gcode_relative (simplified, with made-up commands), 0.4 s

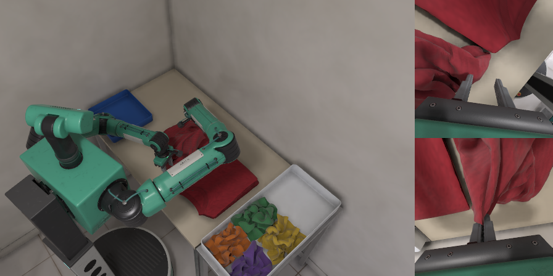R 679 -85 191, 25 -6 -97, 21 98 0, 3. L 437 -49 91, 3 -11 -99, -98 -18 -1, 45. Base. Camera -180 -787 1543, 48 38 -79, 62 -79 0

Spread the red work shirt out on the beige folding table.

T1 G91 G1 X0.0 Y0.0 Z0.0 A0.0 B0.0 C0.0 S0.0
T2 G91 G1 X5.6 Y-18.7 Z-31.6 A3.6 B0.8 C-13.1 S40.1
